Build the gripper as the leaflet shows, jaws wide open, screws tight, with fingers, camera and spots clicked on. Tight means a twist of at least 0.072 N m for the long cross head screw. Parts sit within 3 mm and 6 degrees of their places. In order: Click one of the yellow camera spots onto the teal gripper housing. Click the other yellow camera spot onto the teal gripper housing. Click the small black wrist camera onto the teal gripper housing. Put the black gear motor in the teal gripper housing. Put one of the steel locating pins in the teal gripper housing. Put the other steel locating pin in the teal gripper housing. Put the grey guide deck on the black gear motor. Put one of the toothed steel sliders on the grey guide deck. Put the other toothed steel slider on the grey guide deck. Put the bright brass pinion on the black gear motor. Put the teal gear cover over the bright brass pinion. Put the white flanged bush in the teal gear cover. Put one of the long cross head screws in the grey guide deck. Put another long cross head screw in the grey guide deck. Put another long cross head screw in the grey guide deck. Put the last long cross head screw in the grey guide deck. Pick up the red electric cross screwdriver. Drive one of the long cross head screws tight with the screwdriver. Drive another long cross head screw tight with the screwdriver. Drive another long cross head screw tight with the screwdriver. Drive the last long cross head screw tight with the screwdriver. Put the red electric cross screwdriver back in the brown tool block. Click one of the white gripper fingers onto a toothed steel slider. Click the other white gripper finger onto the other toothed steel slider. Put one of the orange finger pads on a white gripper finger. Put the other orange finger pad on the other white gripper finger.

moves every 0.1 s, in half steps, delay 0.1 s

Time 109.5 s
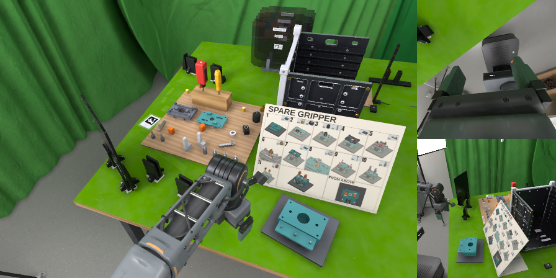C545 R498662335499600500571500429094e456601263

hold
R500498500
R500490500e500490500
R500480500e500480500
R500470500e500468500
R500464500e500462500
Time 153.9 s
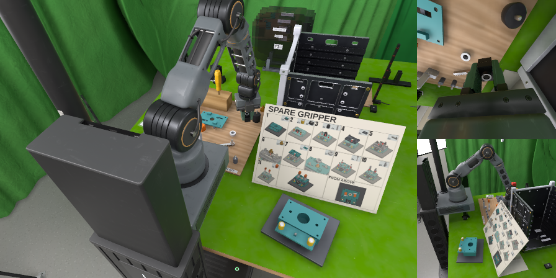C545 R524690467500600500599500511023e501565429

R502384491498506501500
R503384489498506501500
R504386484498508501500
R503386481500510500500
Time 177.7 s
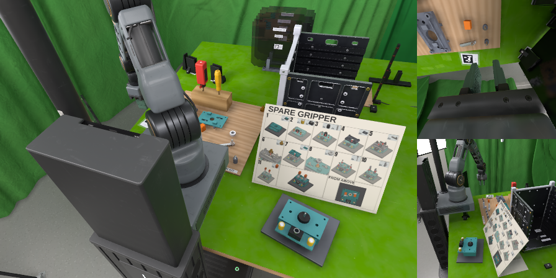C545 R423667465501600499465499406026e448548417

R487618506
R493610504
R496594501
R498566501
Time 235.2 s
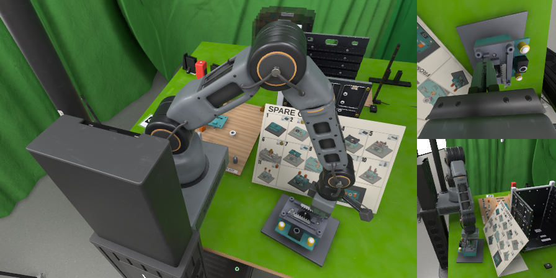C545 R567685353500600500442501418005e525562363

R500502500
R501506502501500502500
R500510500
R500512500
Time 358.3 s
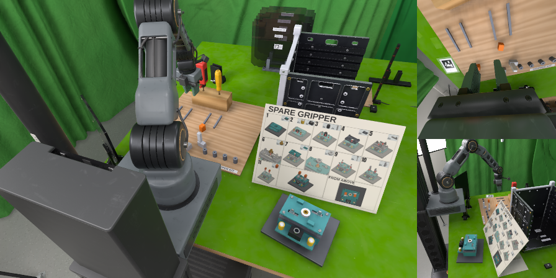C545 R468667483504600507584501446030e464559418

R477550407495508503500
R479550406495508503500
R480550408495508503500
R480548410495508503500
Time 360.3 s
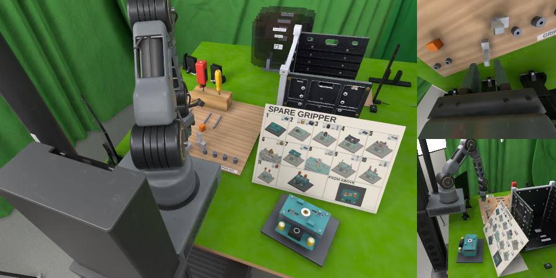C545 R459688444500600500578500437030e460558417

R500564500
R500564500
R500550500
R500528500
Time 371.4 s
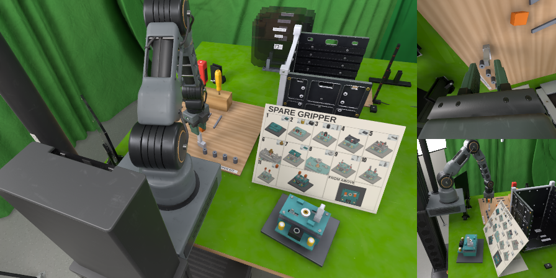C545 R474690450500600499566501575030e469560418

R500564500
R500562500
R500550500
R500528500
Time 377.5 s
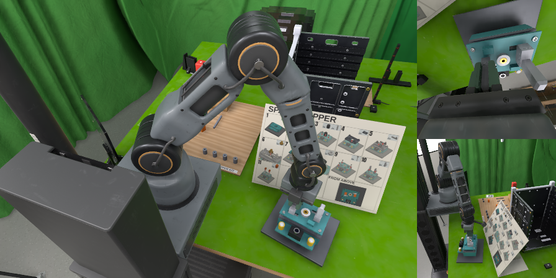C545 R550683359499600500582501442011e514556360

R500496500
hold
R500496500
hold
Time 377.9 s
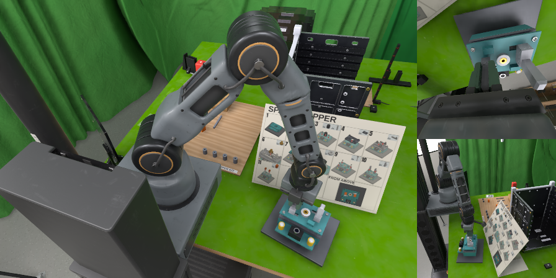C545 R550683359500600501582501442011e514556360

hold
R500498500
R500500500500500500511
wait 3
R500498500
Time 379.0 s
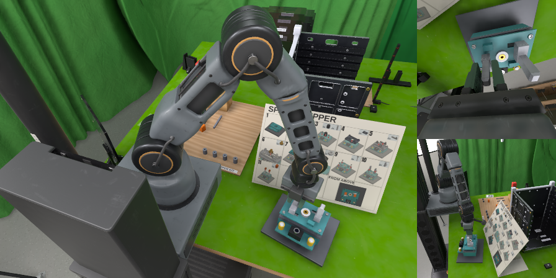C545 R550678359500600501582501442022e511554360

R487432530
R471442562501500502519
R457470588
R450500598
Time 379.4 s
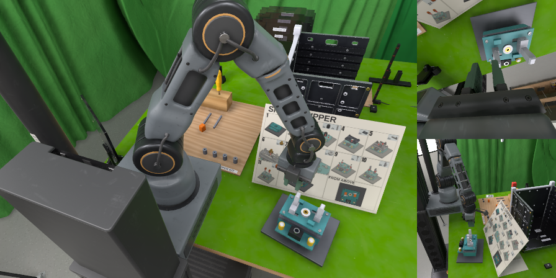C545 R546665368499600501582501442022e500546363

R444518600500498500500
R439524599
R433528597
R430530593
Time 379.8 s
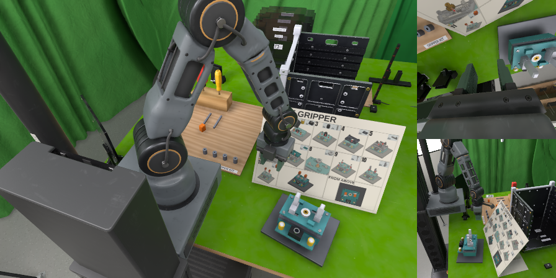C545 R534668388500600500582500443041e496544373

R427530590
R424530588502498501500
R421530585
R421528583
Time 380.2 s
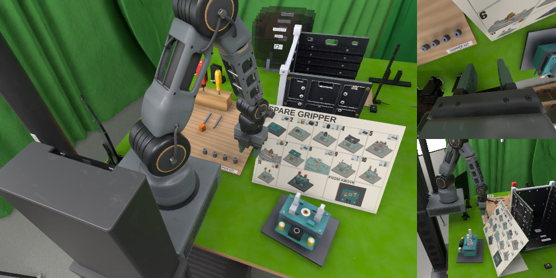C545 R520674404500600500582500443041e493546385

R416528580
R413528579502498499500
R413530579
R413530577
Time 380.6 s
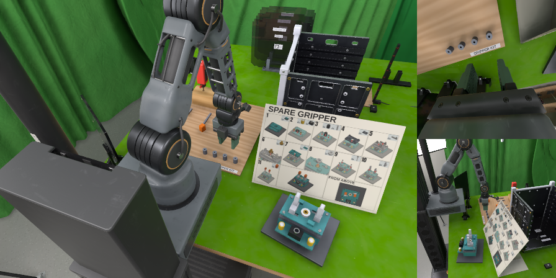C545 R501680423500600500583500444041e487549398

R410530574
R410528574501498502500
R410528574
R407530572
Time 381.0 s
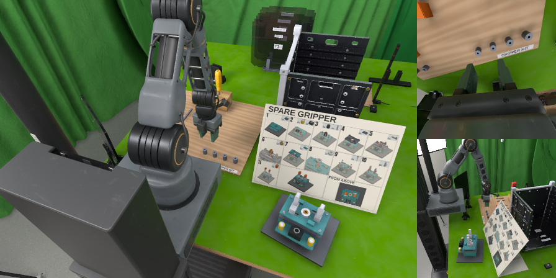C545 R483686438500600500584499445041e477555411

R407530572
R407528572
R407528572501498502500
R409528570
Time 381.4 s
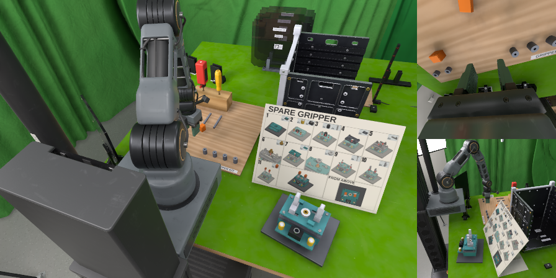C545 R464691453500600500584499445041e464562420

R411530571
R415528570
R431524558
R449518543500498500500
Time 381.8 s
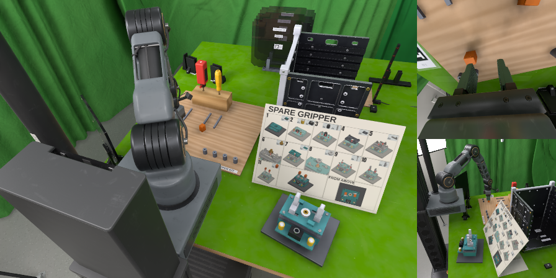C545 R446697468500600499584499446041e453572427

R473510524
R490504509
hold
hold
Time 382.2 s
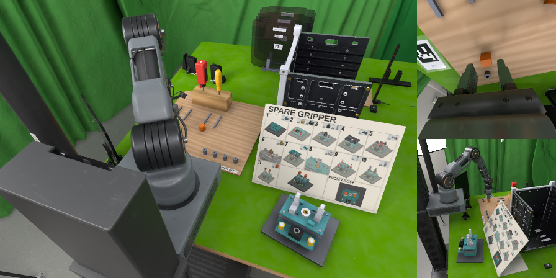C545 R441699472500600499585499447041e449576429

R500500500
R500502500
R500514500
R500526500
R500536500
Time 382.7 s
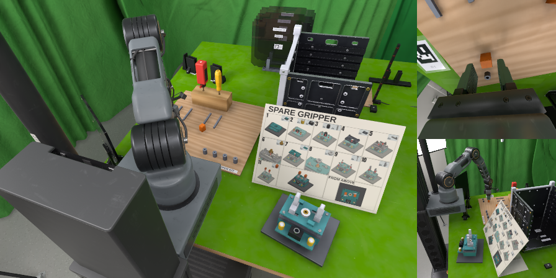C545 R441701472500600499585499447041e448577430

R500538500
R500534500
R500526500
R500514500
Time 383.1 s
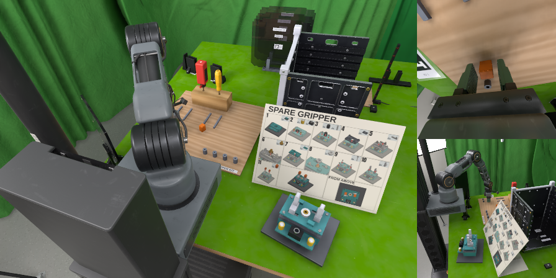C545 R441708472500600499585499447041e448583432

hold
hold
R500500500501500502460
hold
hold
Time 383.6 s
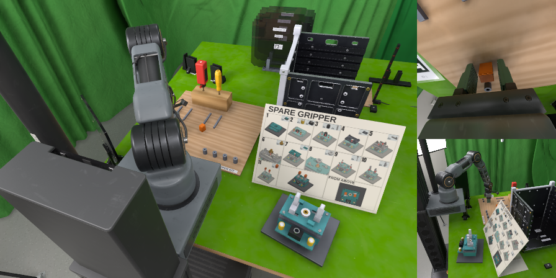C545 R441709472500600499585500447041e448584433

hold
hold
hold
hold
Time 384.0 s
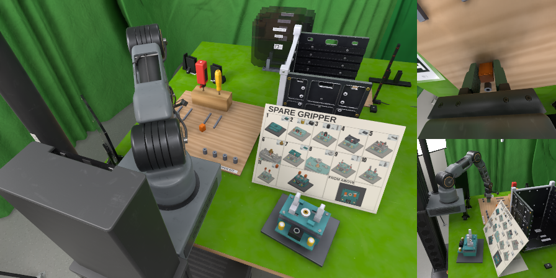C545 R441709472500600499585500447024e448584433

hold
hold
hold
R500482500
R505464497
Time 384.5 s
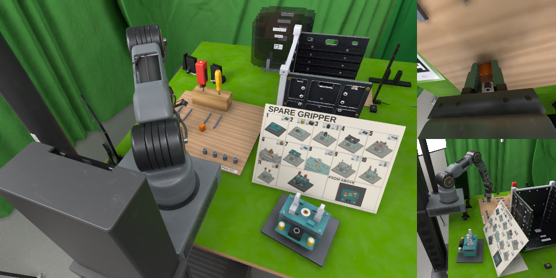C545 R441709472500600499585500447022e448584433

R530450480502490499500
R557448458499480498500
R578454442500474500500
R584464434500472500500
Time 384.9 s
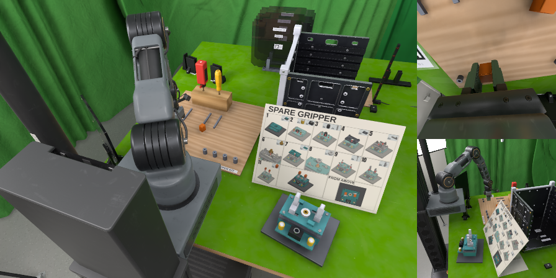C545 R449699466500600500589500455022e452575429

R587470431499470498500
R586470427498470499500
R584472426498470499500
R583472424499468498500
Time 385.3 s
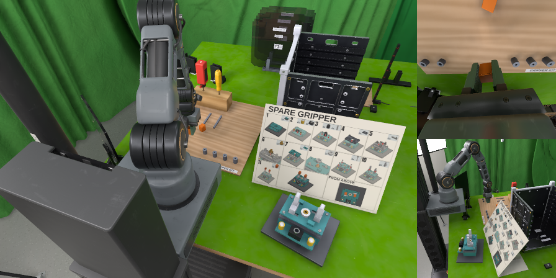C545 R466692451499600500597501475022e463564422

R583472422500468500500
R582470420500468500500
R580472419499470498500
R580472419499470498500
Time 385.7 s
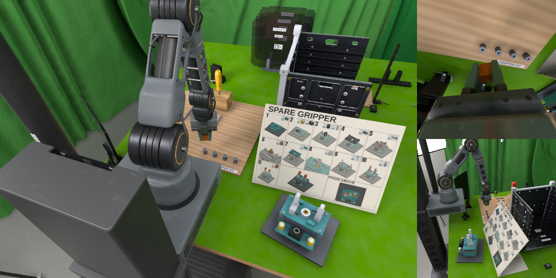C545 R481687437499600501600501495022e475556412

R577472417498468499500
R577470417498468499500
R577472415498468499500
R576472413499470498500
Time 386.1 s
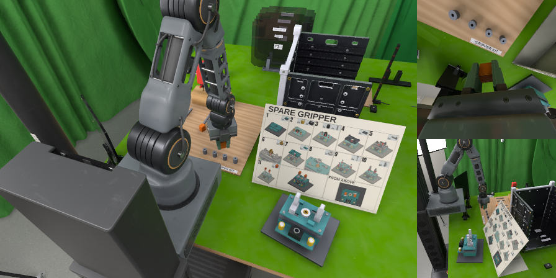C545 R500680418499600500598501521022e485549399

R576472413499470498500
R574470414498468501500
R574470414498468501500
R574470412498470499500
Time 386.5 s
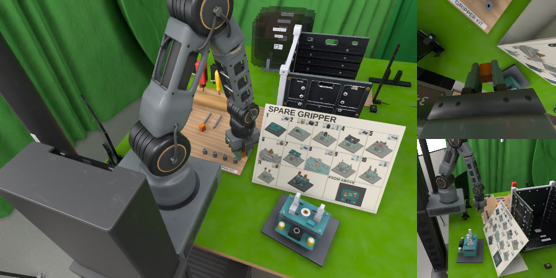C545 R515674400499600501591501542022e491545384

R576470412498470499500
R574472414498468499500
R574472414498468499500
R574472412498468499500
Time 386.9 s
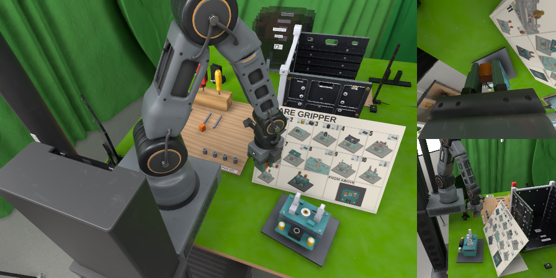C545 R530668382499600501579500561022e493543372

R576474412498468501500
R574484414498470501500
R563506427498474501500
R548524446498480499500
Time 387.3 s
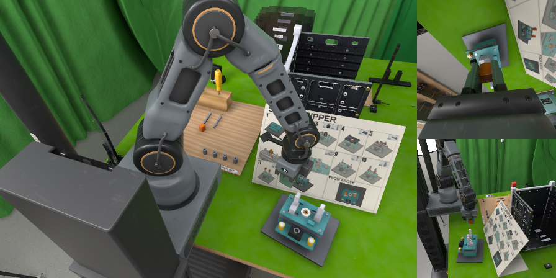C545 R545663365499600500563500577022e496544363

R528526472
R512516491
R502508499500500500500
hold
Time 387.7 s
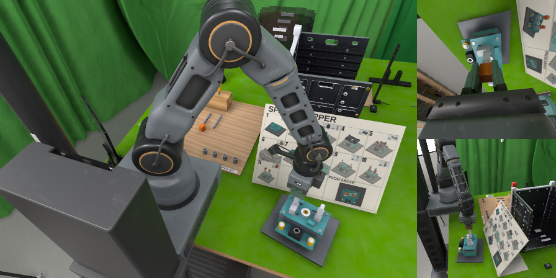C545 R550668359499600499558501581022e503547360

hold
hold
R500502500
R502506499500498500500
R502512499
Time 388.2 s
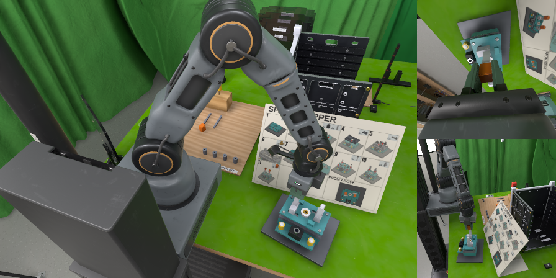C545 R550668359499600500558501581022e503548360

R500520500
R500524500
R500526500
R500524500
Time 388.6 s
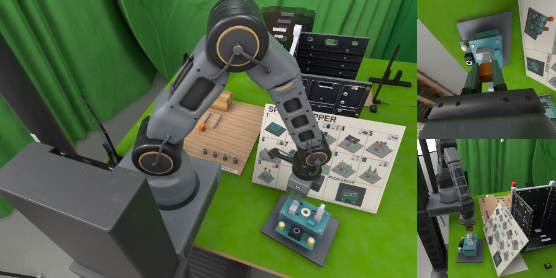C545 R550671359499600500558501582022e506550360

R500520500
R500510500
R500504500
hold
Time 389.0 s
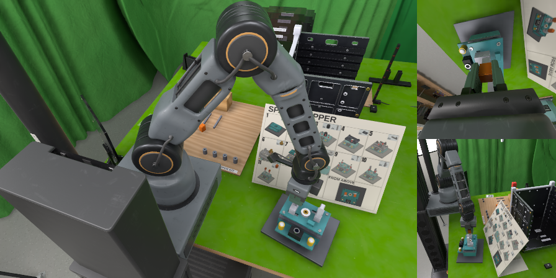C545 R550676359499600500558501582022e509552360

hold
R500502500500500500510
R500502500500500500505
hold
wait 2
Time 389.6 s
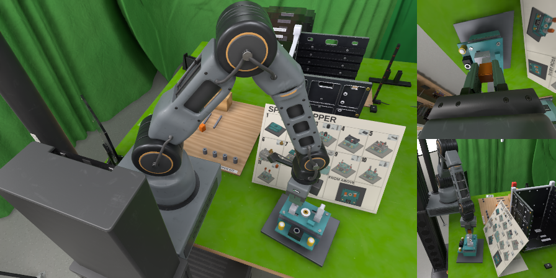C545 R550676359499600500558501582027e509552360

hold
R500486500
R500464500
R488450516500506500500
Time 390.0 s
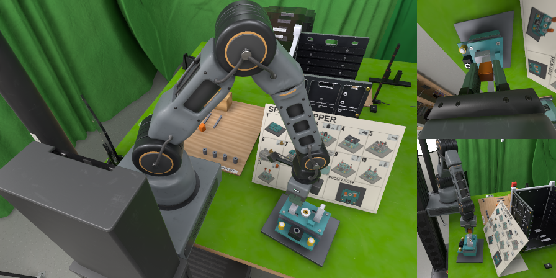C545 R550675359499600500558501582027e509552360

R469450546500518500500
R453466573500528500514
R443488588500532500500
R438506593500536500500
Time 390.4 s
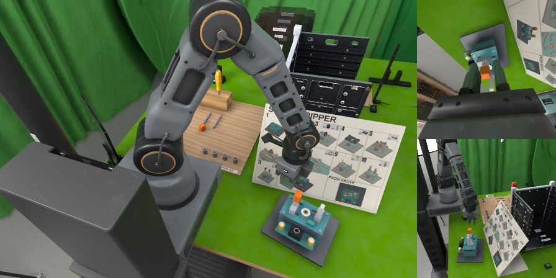C545 R543666370500600499569501573027e499545364

R436514596502536501500
R436516596502536501500
R436518596502536499500
R437518598502538499500
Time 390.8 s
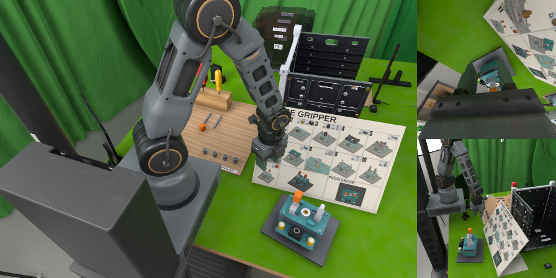C545 R530668389500600499585501553041e494543373

R437518598502538501500
R435518596502538501500
R435516596502536501500
R435516596502536501500
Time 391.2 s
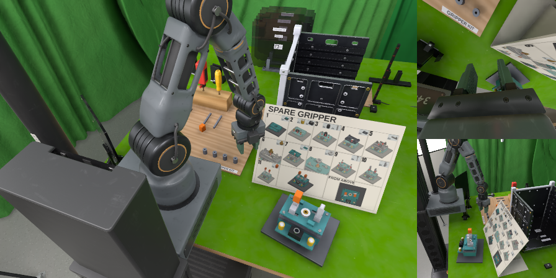C545 R516672409500600500596500528041e490545385

R437518598501536502500
R437518598500538500500
R437516598502538499500
R435516596502536501500
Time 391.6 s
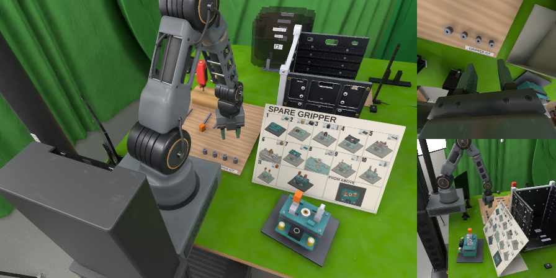C545 R503675429501600499600500501041e485548397

R435518596502536501500
R436518596501536502500
R436518596501538502500
R436520596502538501500
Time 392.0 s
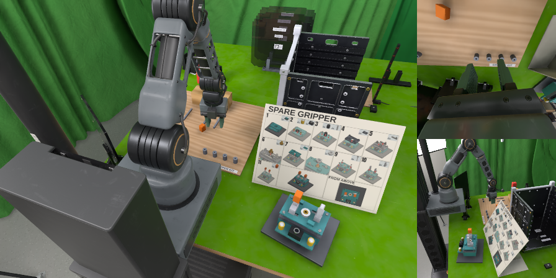C545 R492678446500600499598500479041e478554409

R436528596502536499500
R442544586500532500500
R451566573501528502500
R466576552502520501500
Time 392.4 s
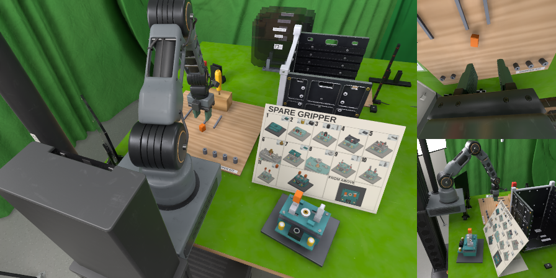C545 R477686467501600499588499452041e471563420

R483572529502510501500
R492552510
R499526502
hold
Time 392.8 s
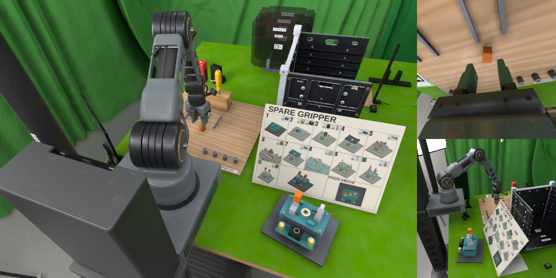C545 R474699473500600499584500446041e469575429

R500500500500502500500
hold
R500500500500500500500
R500504500500504500500
